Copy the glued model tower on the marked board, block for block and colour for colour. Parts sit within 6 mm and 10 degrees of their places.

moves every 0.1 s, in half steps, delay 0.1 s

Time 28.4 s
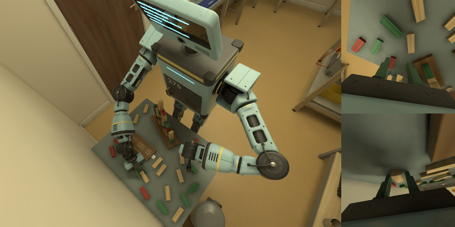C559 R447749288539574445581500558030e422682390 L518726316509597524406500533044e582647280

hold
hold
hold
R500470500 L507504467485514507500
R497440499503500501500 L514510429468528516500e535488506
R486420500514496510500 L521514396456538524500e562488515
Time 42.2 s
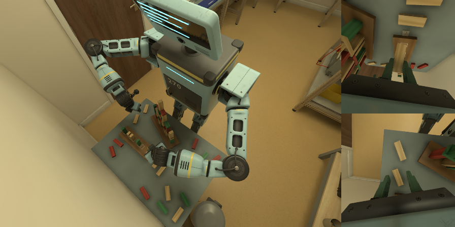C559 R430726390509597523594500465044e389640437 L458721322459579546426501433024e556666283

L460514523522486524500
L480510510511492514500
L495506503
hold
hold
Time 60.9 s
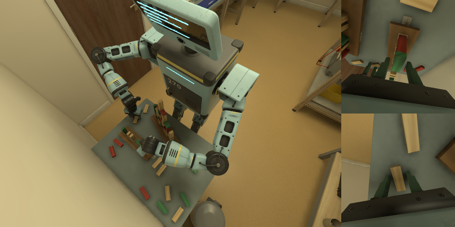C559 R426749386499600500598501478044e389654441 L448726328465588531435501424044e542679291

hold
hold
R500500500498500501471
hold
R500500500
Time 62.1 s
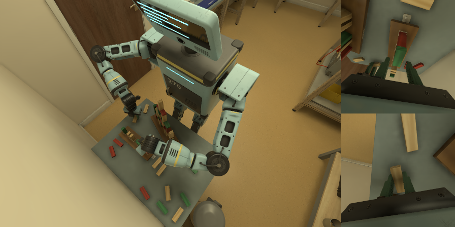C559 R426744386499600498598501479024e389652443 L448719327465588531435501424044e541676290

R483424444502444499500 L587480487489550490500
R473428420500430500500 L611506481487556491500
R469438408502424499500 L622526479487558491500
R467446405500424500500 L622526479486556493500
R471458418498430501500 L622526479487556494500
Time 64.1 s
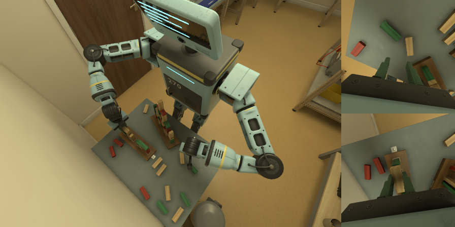C559 R415722354501600500566499575024e392639422 L518726315505599514406500535044e588665284

R500516500
R500510500498500501500
R500508500
R501506502500500500520
hold
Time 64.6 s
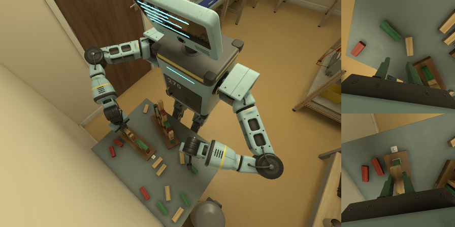C559 R415727354500600500565500576024e392641421 L518726315505599514406500535044e588665284

hold
R500500500
hold
hold
R500468500
R496434498
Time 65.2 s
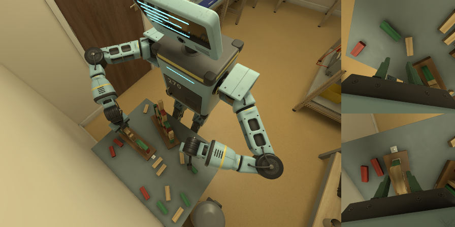C559 R415727354500600500565500576044e392642421 L518726315505599514406500535044e588665284

R485418488500498500500
R473432480500496500500
R452486462500494500500e505494478
R437546450501494502500e511526457 Le498494497
R441592457503494501500e512554452
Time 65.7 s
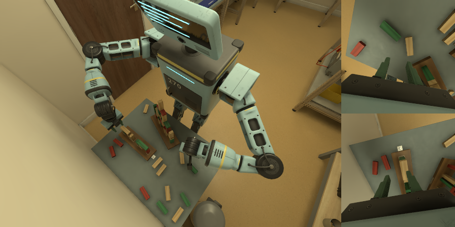C559 R409712349500600499563500578044e392635421 L518726315505599514406500535044e588665284

R454604465500494500500e514560458
R474604481
R486584490
R494560494
R497542499
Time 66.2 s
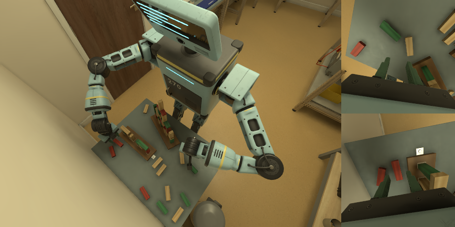C559 R398738341501600501560499580044e396651410 L518726315505599514406500535044e588664284

R499522498498498501500
hold
hold
hold
R498518501500502500500
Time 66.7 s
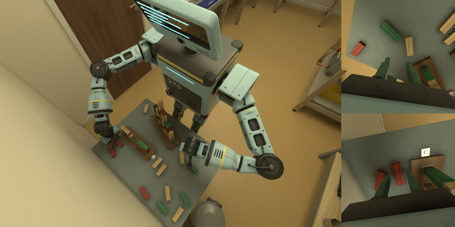C559 R398742341500600500560500580044e397653410 L518726315505599514406500535044e588664284

R498532501
R501534502
R500524500
R500516500
R500510500
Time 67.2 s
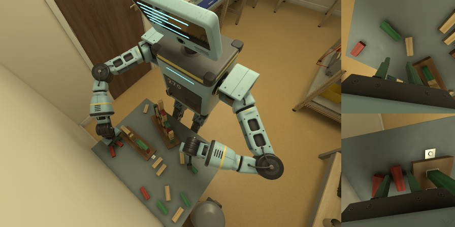C559 R398750341501600500560499580044e398657409 L518726315505599514406500535044e588664284

hold
hold
R502500499500500500471
hold
R500500500
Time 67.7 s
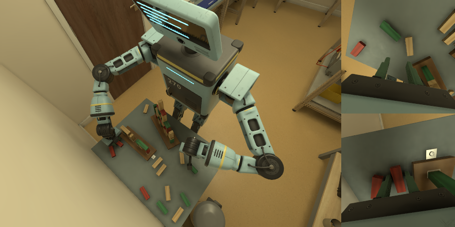C559 R398750341500600500560500580029e398658408 L518726315505599514406500535044e588664284

hold
hold
hold
R500472500
R502440499
R506412498
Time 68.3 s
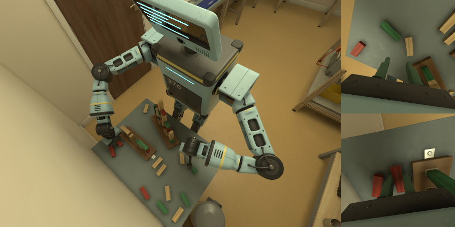C559 R398746341500600500560500580024e397657409 L518726315505599514406500535044e588665284

R518402503500502500500
R540394500500504500500e494432513
R564394499e500432504
R587408499502504499500e506442494
R603434501502504499500
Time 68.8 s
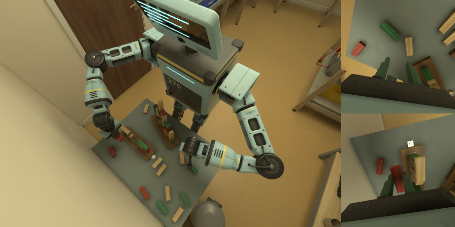C559 R409719341500600499562501579024e395640413 L518726315505599514406500535044e588664284

R597466500502504499500
R580496499500504500500
R552520500
R528526499499502498500
R512520500
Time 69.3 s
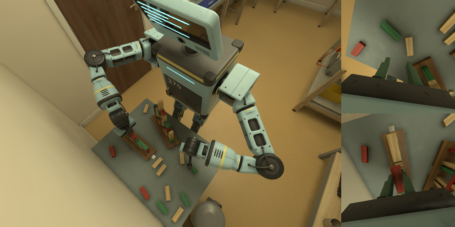C559 R429715341499600500564501576024e398635407 L518726315505599514406500535044e588664284

hold
hold
hold
R500522500
R502544499
R503544501501500502500
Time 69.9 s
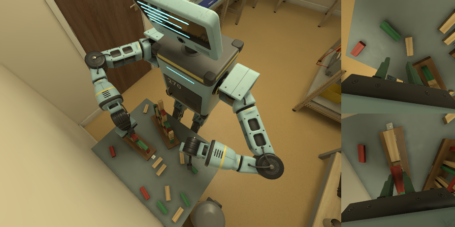C559 R430720341500600500565500576024e398639406 L518726315505599514406500535044e588664284

R500528500
R500518500500500500500
R500514500
R500508500
R500504500500500500520
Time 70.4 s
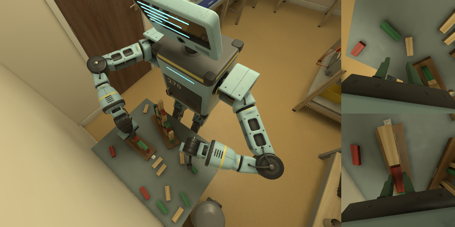C559 R430726341500600500565500576024e399642405 L518726315505599514406500535044e588664284

hold
hold
hold
hold
hold
R500468500
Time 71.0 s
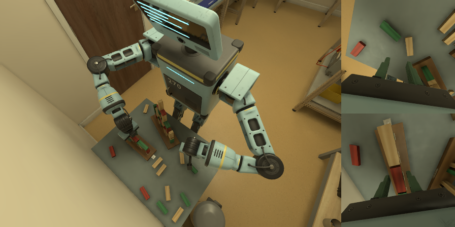C559 R430727341500600500565500576044e399642405 L518726315505599514406500535044e588664284

R501436502501496497500e495460510
R505432516504478488500
R511454536508456476500
R518480557513438465500
R520506580516428459500
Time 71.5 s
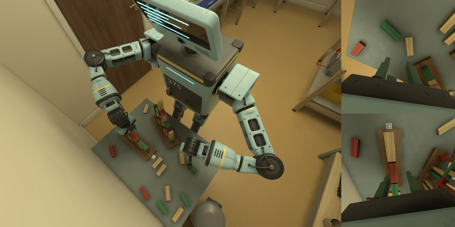C559 R432714346512599505545490589044e396637410 L518726315505599514406500535044e588664284

R523522595517422456500
R524528601516422454500
R522532605516422454500
R520532606514420455500e498538515
R519532607515420457500
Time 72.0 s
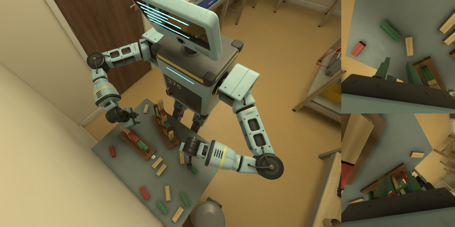C559 R438720373535585538468473591044e392648419 L518726315505599514406500535044e588664284

R515534605517422456500
R512542600517422456500
R510548589515422457500
R505552568512434464500e519544474
R502552544510450472500
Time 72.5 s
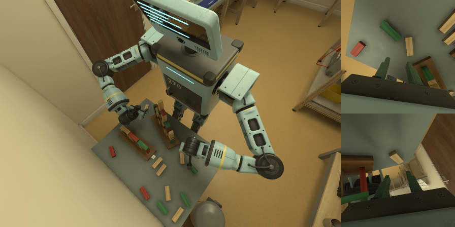C559 R441732399525564573409490540044e394661420 L518726315505599514406500535044e588664284

R501544523506468484500
R499534510503484493500
R499518503501494497500
R500508500
hold
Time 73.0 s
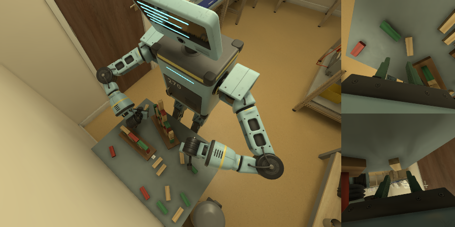C559 R441741403516558580402499520044e398668415 L518726315505599514406500535044e588664284

hold
R502516499
R502530499500502500500
R501532502
R498524501
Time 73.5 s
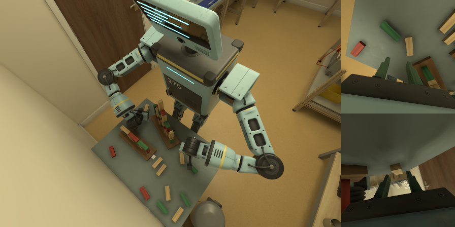C559 R442745403516558580402499521044e399670414 L518726315505599514406500535044e588664284

R500516500
R500510500
hold
R500502500
R502500499500500500471
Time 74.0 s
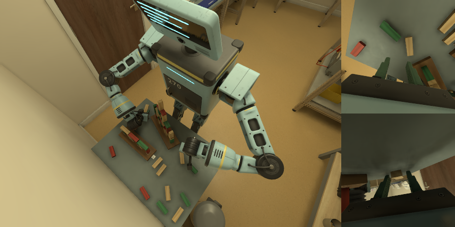C559 R441748403516558580402499521044e400672414 L518726315505599514406500535044e588664284

hold
R500500500
hold
hold
hold
R500472500
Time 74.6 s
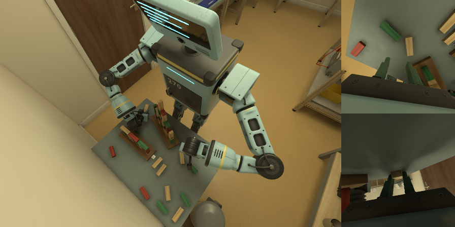C559 R442748403516558580402499521024e400673414 L518726315505599514406500535044e588664284

R499440498498502504500
R494420487493516519500
R488414474489534535500e472428523
R480418454483550551500
R471426436477560565500
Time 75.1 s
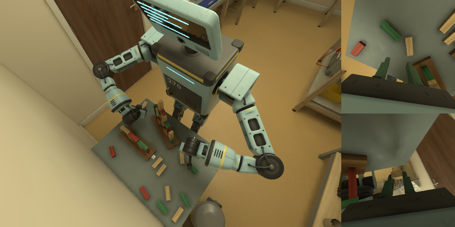C559 R439728397517570570412478543024e394657419 L518726315505599514406500535044e588664284

R464436426476564570500
R460444419476566570500
R457450414476566570500e509434473
R457452411476564570500
R457456414477564572500
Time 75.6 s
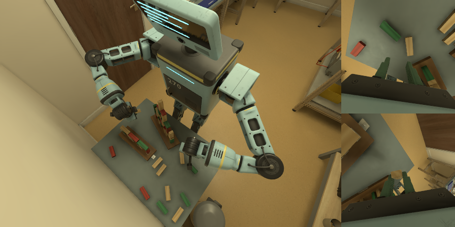C559 R429714378501588547471456585024e393642417 L518726315505599514406500535044e588664284

R456460417475566573500
R456464421474564571500
R459470429476562570500
R463484450480554561500
R470498472484542549500
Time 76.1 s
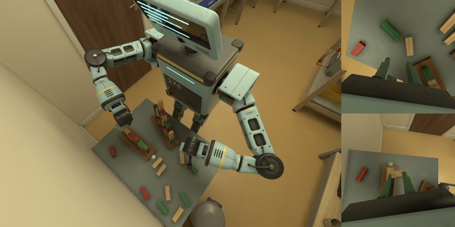C559 R418704357466587537547482586024e402630402 L518726315505599514406500535044e588664284

R476512492487528532500
R481520503493516519500e506502491
R487516506497508509500
hold
hold
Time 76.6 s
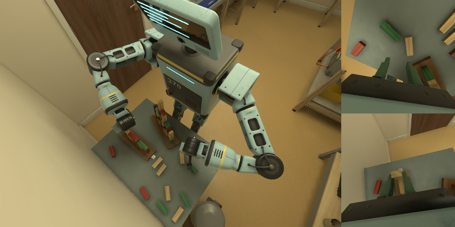C559 R413707355455581537565501576024e405630397 L518726315505599514406500535044e588664284

hold
R498508504
R493516507
R493518504
R498512501
R500508500
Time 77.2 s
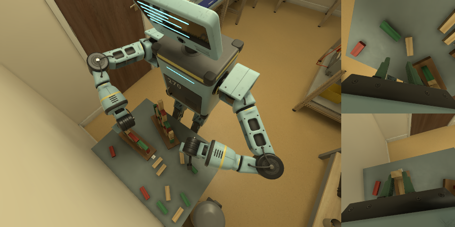C559 R412710356455581537565501576024e405631397 L518726315505599514406500535044e588664284

R500506500500500500520
hold
hold
hold
hold
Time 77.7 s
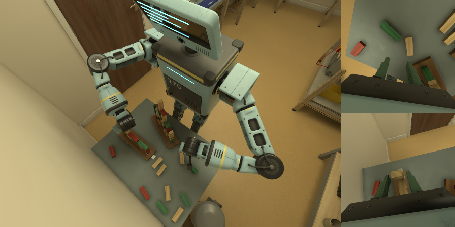C559 R412711356455581537565501576044e405632397 L518726315505599514406500535044e588664284

hold
R509466492
R518434484498500497500
R518424469486506485500
R510438460473512470500
R479472452456518454500
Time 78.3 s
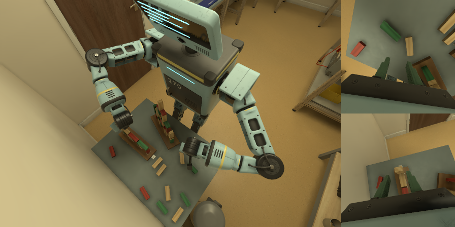C559 R415698351463587532567501574044e405627398 L518726315505599514406500535044e588664284

R448512448442524442500
R430550447436526441500
R427572445435526447500
R435588447438522455500e473592572
R444598450442520461500
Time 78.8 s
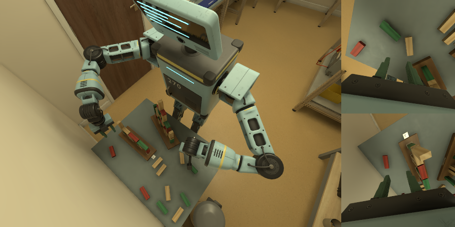C559 R401707337513598483582499557044e392639421 L518726315505599514406500535044e588664284

R455606460449518469500
R466610469455516474500
R477600479465514482500
R485584488474510488500
R494562494
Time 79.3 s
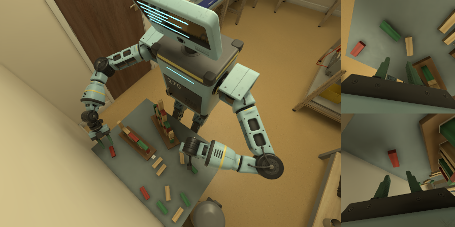C559 R391735328530576442589499545044e393668430 L518726315505599514406500535044e588664284

R501544497493502497500
R502522499
hold
hold
hold
R502518499
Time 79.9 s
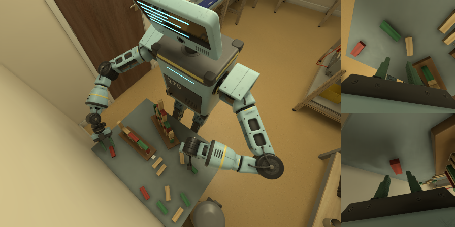C559 R391741328531574440590499545044e395673430 L518726315505599514406500535044e588664284

R501532497
R500534500
R500524500
R500516500
R500510500
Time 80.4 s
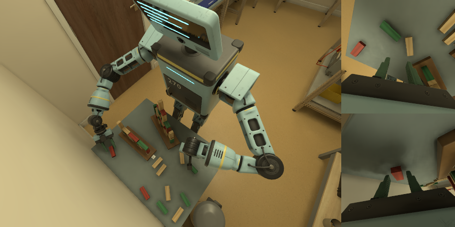C559 R391747328531574440590499545044e397676428 L518726315505599514406500535044e588664284

R500504500
hold
R500500500501500502471
hold
hold
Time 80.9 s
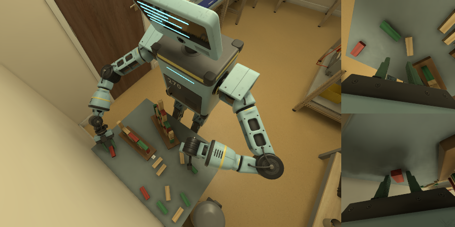C559 R391748328530574440590499545036e397677428 L518726315505599514406500535044e588664284

hold
hold
hold
R500472500 L493504467491504504500
R503442501503500501500 L484506427479508509500
R508420505514496507500 L477506394466514514500
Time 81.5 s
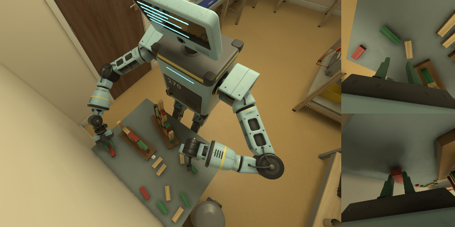C559 R391742328530575440590500544024e395673429 L516726307502600507407500537044e589664284

R520416513531490516500e474406486 L473508372460518519500
R539414527553482528500 L471510362460518519500
R555418538568480539500 L471510362461516520500
R554432539565482542500 L470510365462516522500e515494505
R546448535552484536500 L470510365463516524500
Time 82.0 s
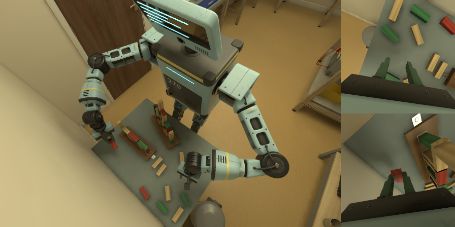C559 R402721335511598484583501556024e393646418 L508729272483595473414499551044e593662285

R535466525538488526500 L467514367463516524500
R524480515526492519500 L468524373464516525500
R513490509515496509500 L473532399469516522500
L481540429474512519500
L488542463483508514500
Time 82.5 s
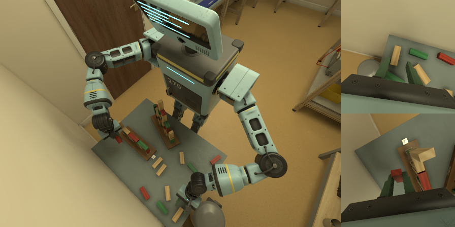C559 R407715339496600505579500561024e396639410 L501735243462579453421499562044e593665286

R500500500 L494536487491504508500
L498520497
hold
hold
hold
R534474516528490525500
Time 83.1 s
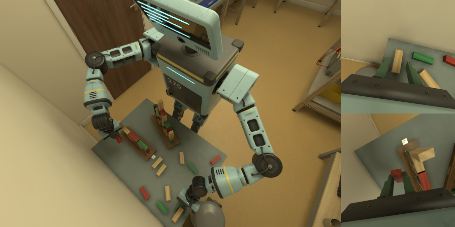C559 R407715339497600505579500561024e397639409 L500741240457574449423499564044e592670287

R565450534556480550500
R568444532562478560500
R553460530556482554500
R527482528544484546500e572490423
R506502527532488534500e552504448 Le500494496
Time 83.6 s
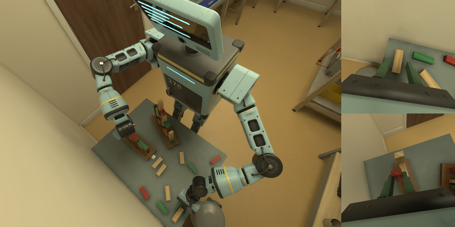C559 R420706346458582539569501572024e412631388 L500741240456574449423498564044e592670287

R492518522517494520500
R490524514
R493524507
R497514502
R500508500
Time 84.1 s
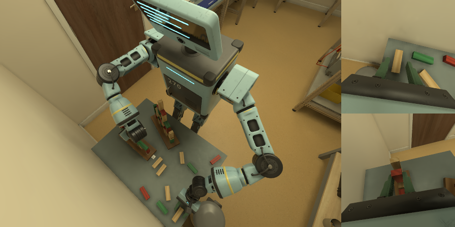C559 R419710350443567548565501576024e418634382 L500741240457574449423499564044e592670287

R502506499500500500520
hold
hold
hold
hold
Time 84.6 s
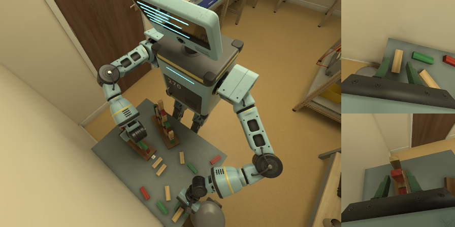C559 R419711350443567548565501576044e418635382 L500741240457574449423499564044e592670287

hold
L500516500
L500532500
L500534500
L500524500
L502516499
